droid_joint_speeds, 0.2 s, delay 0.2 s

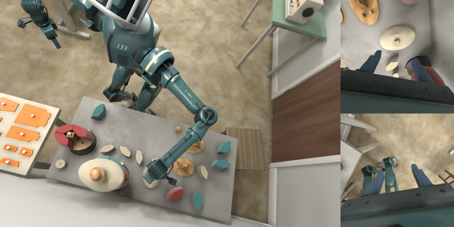R joints 107 85 -87 138 -74 102 -116, 280 -309 994, 0 0 -100, -16 -99 0, 68. L joints 86 89 -84 93 90 -92 92, 376 537 923, 0 -1 -100, 100 -3 0, 77. Torso joints 345. Base. Camera 441 520 1835, -35 -14 -93, -68 72 15

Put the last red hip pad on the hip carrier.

[0.00, 0.00, 0.00, 0.00, 0.00, 0.00, 0.00, 0.38, -0.17, -0.28, 0.02, -1.23, 0.05, 0.14, 0.34, 0.30, 0.000, 0.000, 0.000, 0.00]
